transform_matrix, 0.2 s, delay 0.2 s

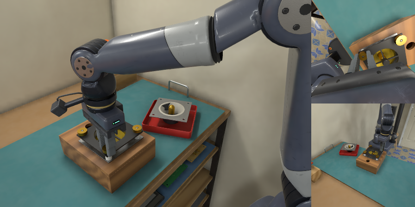R 453 222 124, 0 0 -100, 100 -3 0, 23. Camera 67 421 511, 62 -58 -53, -68 -73 0
matrix: 0.031 0.999 -0.005 0.453 1.000 -0.031 0.001 0.222 0.001 -0.005 -1.000 0.124; gripper: 0.023

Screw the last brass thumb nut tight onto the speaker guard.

matrix: 0.698 0.716 -0.010 0.453 0.716 -0.698 -0.002 0.222 -0.009 -0.006 -1.000 0.124; gripper: 0.000
